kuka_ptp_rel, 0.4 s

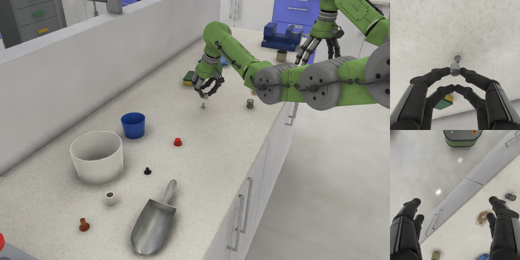R joints -9 49 39 26 118 151 37, 667 -104 174, 0 0 -100, 0 100 0, 126, tips 18 -74 147, 18 74 147, -18 74 147, -18 -74 147. L joints 9 60 -6 50 149 102 57, 769 306 67, 33 4 -94, -13 99 0, 14, tips 18 14 146, 18 -15 146, -18 -6 143, -18 6 143. Torso joints 731. Camera -265 704 630, 78 -28 -56, -33 -94 1

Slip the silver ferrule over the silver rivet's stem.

R: PTP_REL {A1 -0.02, A2 0.11, A3 -0.17, A4 0.01, A5 0.05, A6 -0.07, A7 0.08}
L: PTP_REL {A1 0.17, A2 1.35, A3 -0.85, A4 -2.24, A5 0.81, A6 -2.68, A7 2.01}
L: GRIP(0.0)
